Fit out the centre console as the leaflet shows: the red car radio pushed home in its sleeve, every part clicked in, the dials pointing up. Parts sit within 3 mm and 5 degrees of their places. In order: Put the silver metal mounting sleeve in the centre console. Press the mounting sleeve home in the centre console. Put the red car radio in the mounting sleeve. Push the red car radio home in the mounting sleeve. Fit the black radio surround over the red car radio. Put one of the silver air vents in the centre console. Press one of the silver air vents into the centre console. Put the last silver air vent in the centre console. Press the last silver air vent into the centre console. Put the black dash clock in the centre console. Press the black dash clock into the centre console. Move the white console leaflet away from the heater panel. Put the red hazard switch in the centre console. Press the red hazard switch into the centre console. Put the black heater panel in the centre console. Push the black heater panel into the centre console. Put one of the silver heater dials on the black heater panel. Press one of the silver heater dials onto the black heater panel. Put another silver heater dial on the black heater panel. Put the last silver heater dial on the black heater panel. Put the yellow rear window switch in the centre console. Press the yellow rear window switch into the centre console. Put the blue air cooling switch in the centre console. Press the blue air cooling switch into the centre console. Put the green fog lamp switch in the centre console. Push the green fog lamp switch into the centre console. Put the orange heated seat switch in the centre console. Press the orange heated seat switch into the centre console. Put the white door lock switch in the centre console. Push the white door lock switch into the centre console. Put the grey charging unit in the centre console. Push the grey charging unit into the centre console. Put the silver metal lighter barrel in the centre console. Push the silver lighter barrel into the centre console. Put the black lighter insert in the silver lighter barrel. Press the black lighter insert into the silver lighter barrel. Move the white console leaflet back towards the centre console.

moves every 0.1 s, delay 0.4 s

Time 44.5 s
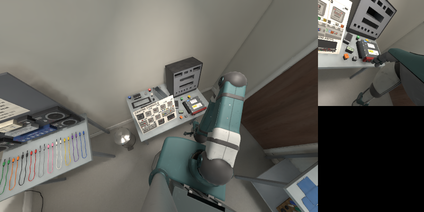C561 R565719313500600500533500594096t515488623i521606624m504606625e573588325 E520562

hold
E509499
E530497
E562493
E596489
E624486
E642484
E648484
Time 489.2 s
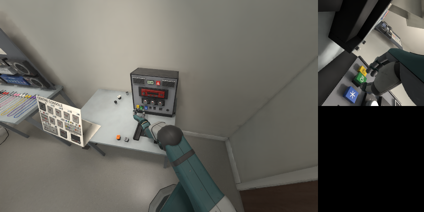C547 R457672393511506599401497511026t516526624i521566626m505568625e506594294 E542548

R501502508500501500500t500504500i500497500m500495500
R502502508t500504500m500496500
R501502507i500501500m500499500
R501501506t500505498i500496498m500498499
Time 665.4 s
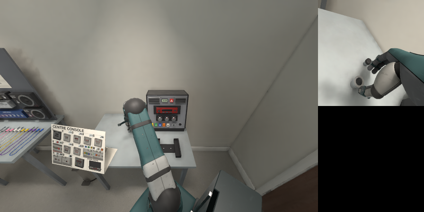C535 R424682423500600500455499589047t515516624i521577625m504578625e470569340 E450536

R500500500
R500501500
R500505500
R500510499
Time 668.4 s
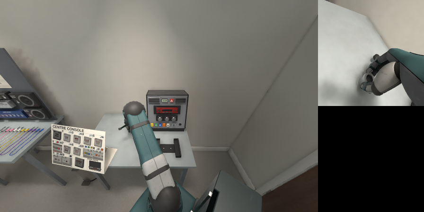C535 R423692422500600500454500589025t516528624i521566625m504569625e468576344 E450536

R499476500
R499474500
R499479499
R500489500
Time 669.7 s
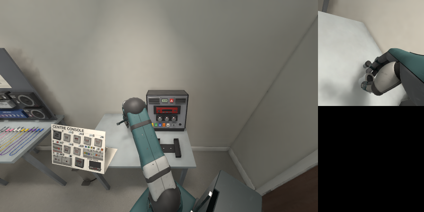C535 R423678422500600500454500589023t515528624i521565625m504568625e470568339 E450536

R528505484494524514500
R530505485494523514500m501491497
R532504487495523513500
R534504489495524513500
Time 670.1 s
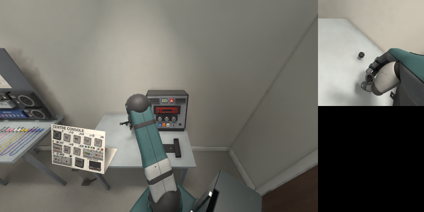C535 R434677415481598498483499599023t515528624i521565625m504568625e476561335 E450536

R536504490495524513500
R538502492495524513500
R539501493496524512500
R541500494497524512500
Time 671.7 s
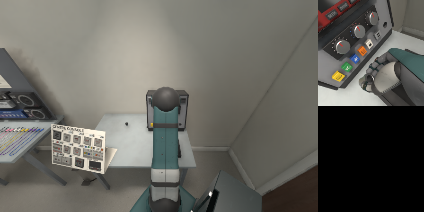C535 R497673403442561554581547534023t515528624i521565625m504568625e502549326 E450536

R543498498504524513500
R541501500505524513500
R539503503505524513500
R536506508505523514500
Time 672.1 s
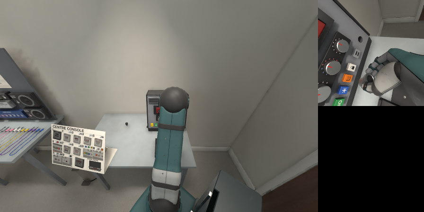C535 R516670402455549575579561507023t514528624i522564625m504568625e508548323 E450536

R531509510505521513500
R525509511504517511500t502519494m501491496
R518509510503512508500
R512508509502508505500
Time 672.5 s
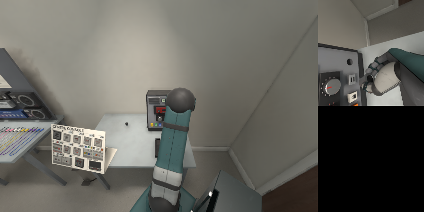C535 R533669403476537590564576486023t514528624i522564625m504568625e514550324 E450536

R507506510501504503500
R503503510
R501503508
R501502506500500500500t503519495
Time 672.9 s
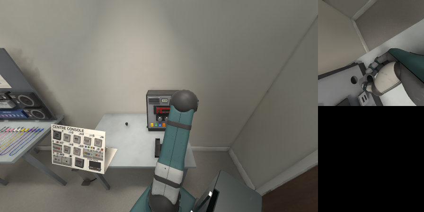C535 R544673408494529596545586477023t514528624i522564625m504568625e518554329 E450536

R500501504
R500500502
R500500501
hold
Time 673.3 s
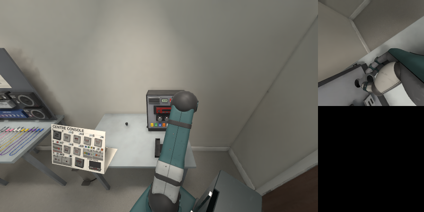C535 R546675412497528596542588476023t514528624i522564625m504568625e520557332 E450536

hold
R500500501498500500500
R500499503496499500500
R501499504496499500500
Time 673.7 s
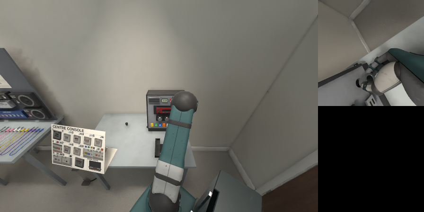C535 R546675413497528596542588476023t515528624i522564625m504568625e520557333 E450536

R501499504496499500500
R501499504495498500500
R501499504496498500500
R501499504498499500500
R500500504
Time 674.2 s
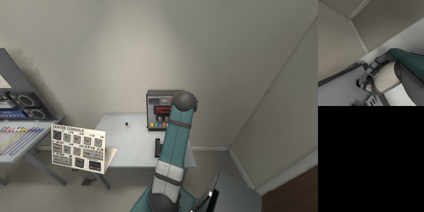C535 R547675414495532595542587473023t515528624i522564625m504568625e519557333 E450536

R500500504
R501500504
R501499503
R501498502
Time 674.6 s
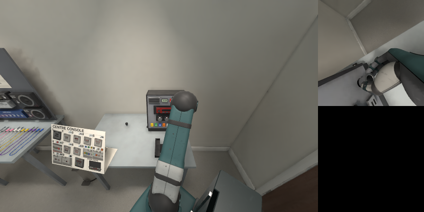C535 R547675416493536593542585470023t515528624i522564625m504568625e519557332 E450536

R501498502
R501498503
R500499503502501500500
R499501502503501500500
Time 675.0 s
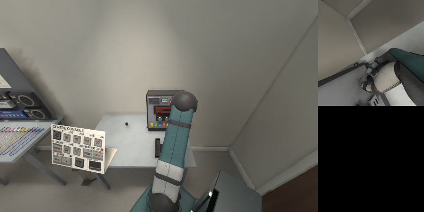C535 R547675417493537593542585469023t515528624i522564625m504568624e519558333 E450536

R499503502504501500500
R499503503504501500500
R499503504504501500500
R499503504504501500500
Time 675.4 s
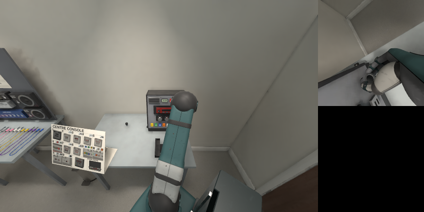C535 R548675418494536593542586470023t515528624i522564625m504569624e520557333 E450536

R499503505505501500500
R498504507505501500500
R497505508504501500500
R496504509504500500500
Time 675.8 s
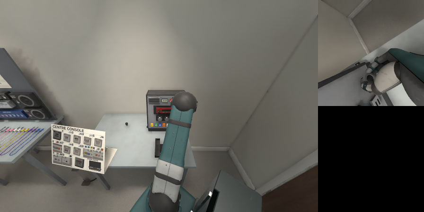C535 R547676418495532595541587473023t515528624i522564625m504568624e520559334 E450536

R497503507
hold
R500499499
hold
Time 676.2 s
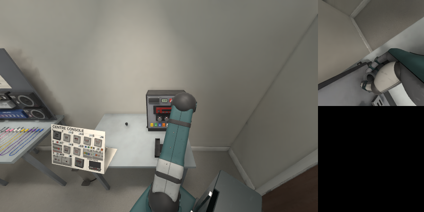C534 R547677420497526597541588478022t517529624i522564625m504568624e520561337 E450536

Rt500514496i499493498m500493498
Rt500505499i500498500m500497500
R499500500t500499500i500501500m500501500
Rt500497500i500503500m500503500
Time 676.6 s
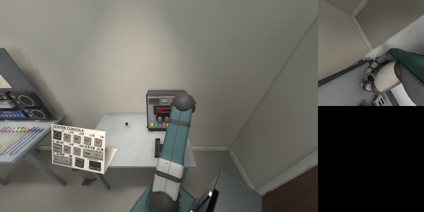C535 R547678421497524597541589480022t517529624i522563625m504569624e520562338 E450536

Rt500495500i500505500m500505500
Rt499489500i500512500m500510500
Rt499491500i499509500m500507500
Rm500501500
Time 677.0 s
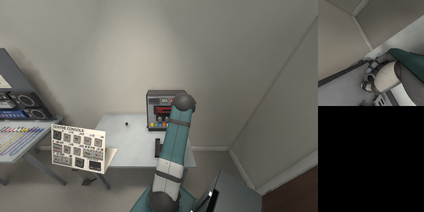C535 R547678421497524597541589480025t517527624i522565625m504570625e520562338 E450536

hold
hold
R500499499
R499498495
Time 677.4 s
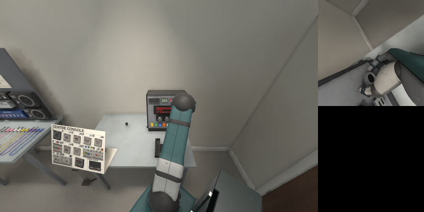C535 R547678421497524597541589480044t516518624i522575625m504579625e520562338 E450536

R499497490500500500500
R499496488
R500497488
R500498492500500500500
hold
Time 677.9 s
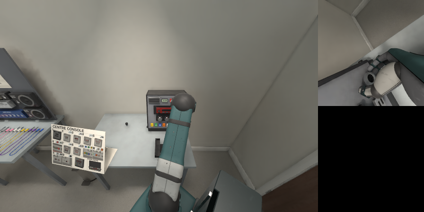C535 R547677420497524597541589480044t515517624i521576625m504576625e520562337 E450536

R500500500500500500500
hold
hold
hold
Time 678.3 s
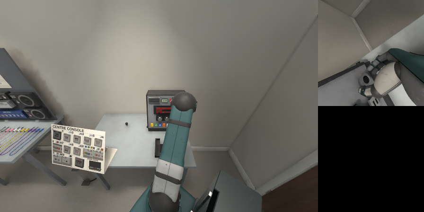C535 R546676416497524597542589479044t515517624i521576625m504576625e520559335 E450536

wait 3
R499501500t500513500i500489500m500488500
R498501500
R498502499t500513500i500488500m500488500
R498502500t500503500i500497500m500499500
R499503503t500505498i500496499m500498499
R499503506500500500500t499503500i500496500m500495500
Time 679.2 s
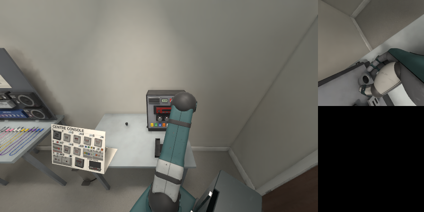C535 R546676416497524597542589480033t515523625i521570625m504570625e520560335 E450536

R499502508m500495500
R500501509500500500500t500502501i500497501m500496501
R500502508t500503499i500498499m500499499
R500502507500500500500t501511496i500492497m500496498
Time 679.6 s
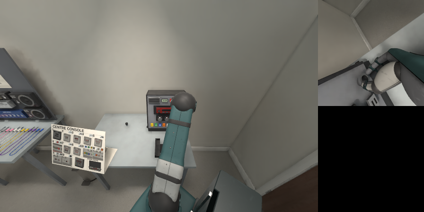C535 R546677416497524597541589480016t516532624i521563625m504564625e520560336 E450536

R500502506t500501500i500499500m500499500
R500501506
R500500506500500500500i500504502
R500500507
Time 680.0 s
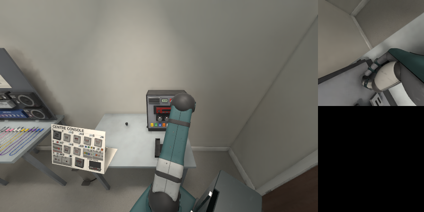C535 R546678420496524597541589480008t515535624i521558625m504559625e520562338 E450536

Rt500502500i500501501m500499500
R499501507t501504499i500499500
Rt500502499i500501500
Rm500501500
R499500506t500501500i500502501
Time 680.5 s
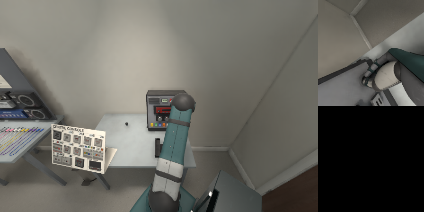C534 R546679421496524597541589479003t515538624i521554624m504557625e520563339 E450536

R499498499t500496501i500506502m500505501
R497495490500499499500t500487501i500514502m500512501
R492491483498497498500t500482501i500518501m500516501
R485486480497495497500t500485500i500514500m500513500
R475481482495490496500
R465478484493486494500
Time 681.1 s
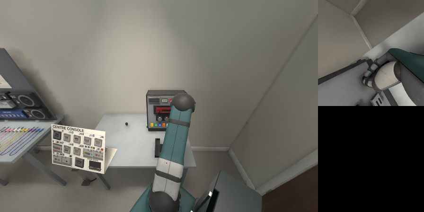C535 R545678420496524597541589480004t515538623i521556625m504558625e520562338 E450536

R458477485492482493500
R453478485491479491500
R452481486491476490500
R451484486492475490500
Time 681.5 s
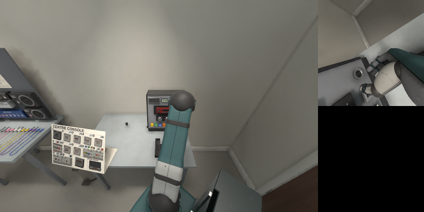C535 R539673413490528595546586479038t515521624i521574625m504574625e516555331 E450536

R453488487493474489500
R455490490494474489500
R457492492495474489500
R460494494495474489500
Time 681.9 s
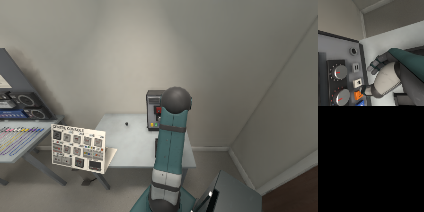C535 R521665406468542585562577485040t515520624i521574625m504575625e508546319 E450536

R462496496496473489500
R463498499497473489500
R463500502498474489500
R463501505499474489500
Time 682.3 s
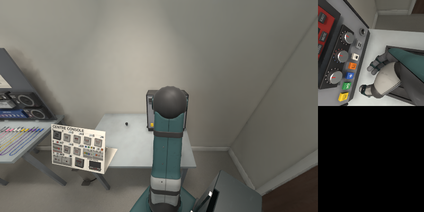C535 R502661400448556564575565505040t515520624i521574625m504575625e503542311 E450536

R463502507500474489500
R464502507500474490500
R464502509500474490500
R464503511501474490500
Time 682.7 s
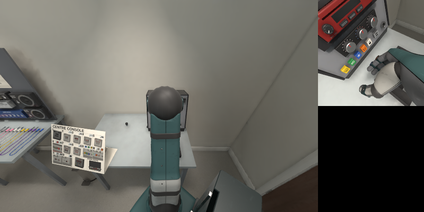C535 R487660398438568539578553532040t515520624i521574625m504575625e499542311 E450536

R464505513502474490500
R464506514502474490500
R463506516502474490500
R462506517502474490500
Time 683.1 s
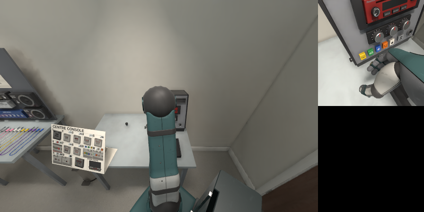C535 R473662401439578514568542560040t515520624i521574625m504575625e495544315 E450536

R461507517502474490500
R460508517503474490500
R460509517503474491500
R460509518504475491500
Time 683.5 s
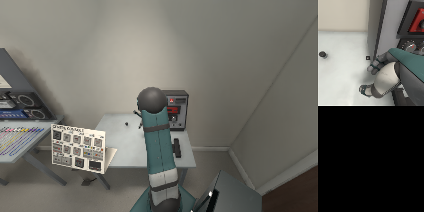C535 R458664406451587495545531584040t515520624i521574625m504575625e489549323 E450536

R459508521504475491500
R459508523504474490500
R460509524505474490500
R462510526506475491500
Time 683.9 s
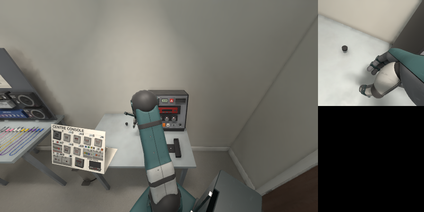C535 R443668413469593482514523596040t515520624i521574625m504575625e482556331 E450536

R464512528507475491500
R468514528508476491500
R475514526508479493500
R483512523507483494500
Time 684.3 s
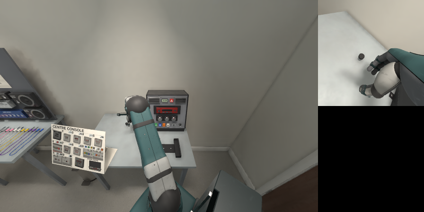C535 R427672423491597479479518596040t515520624i521574625m504575625e473567340 E450536

R489510519506487496500
R493510515505491497500
R496508512504494498500
R498507509503496499500
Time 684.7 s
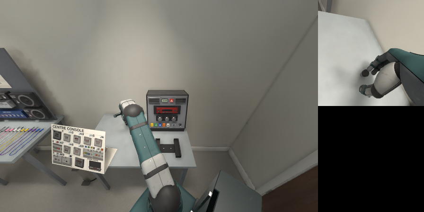C535 R414677435510599489449514585040t515520624i521574625m504575625e465583347 E450536

R499505506503498500500
R499503504502499500500
R500502502
hold
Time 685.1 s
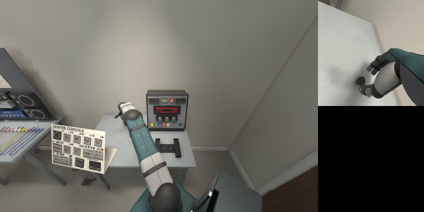C535 R411681442517599498438512577040t515520624i521574625m504575625e462593351 E450536

hold
hold
R501505499
R501511499500499500500
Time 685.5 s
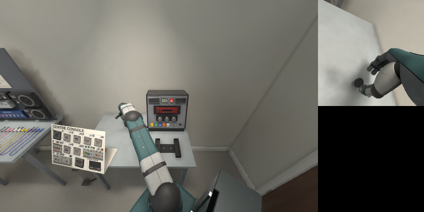C535 R410683444517599501436510576040t515520624i521574625m504575625e462595352 E450536

R502515499
R501514499
R502513499500500500500
R502513500
R502510501
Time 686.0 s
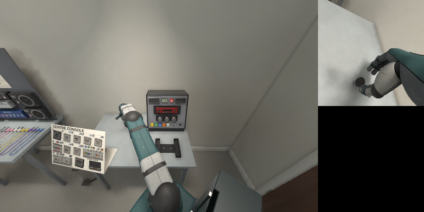C535 R411685444517599501436511576040t515520624i521574625m504575625e462596352 E450536

R501506500
R501504500
R501503500
R500502500
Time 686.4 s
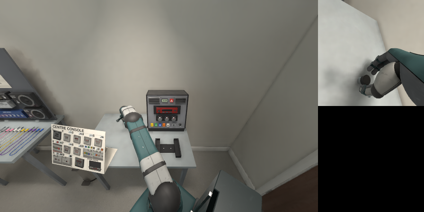C535 R412691443518598501436511576040t515520624i521574625m504575625e462599353 E450536

R500502500
hold
hold
hold
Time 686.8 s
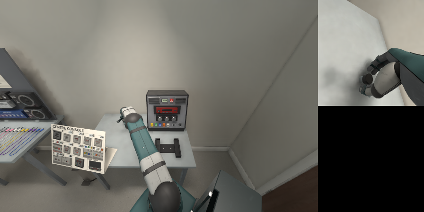C535 R412693444518598501436511576040t515520624i521574625m504575625e462600353 E450536

R500499499t500506500i500494500m500494500
R501498498t500512500i500488500m500488500
Ri500488500m500488500
R500498499t500502500i500498500m500499500
